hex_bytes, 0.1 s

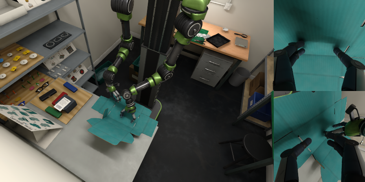R -103 1095 706, 45 70 -56, 54 -71 -45, 41, tips 0 -30 146, 12 28 147, -12 29 147. L -12 1158 567, -22 93 -28, 85 4 -53, 78, tips 0 48 145, 12 -47 146, -12 -47 147. Base. Camera 1979, 5 80 60, 100 -6 0

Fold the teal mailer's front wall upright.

9017987E97F57988C4A5B8008008008008008008008008007F87FE80C7E58787DF805800800800800800800800800800800800800
